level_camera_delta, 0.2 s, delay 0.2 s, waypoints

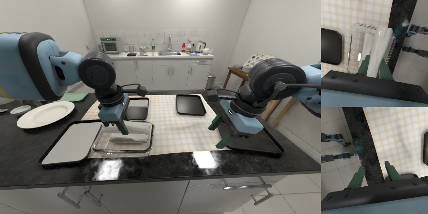R 185 281 235, -21 97 10, 0 -10 99, 58. L -122 279 271, 9 99 10, 0 10 -99, 29. Base. Head 0 35. Camera 414, 0 58 82, 100 0 0

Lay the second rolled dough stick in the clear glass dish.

R500499499501500499500 L501500499499500500498 B505518494
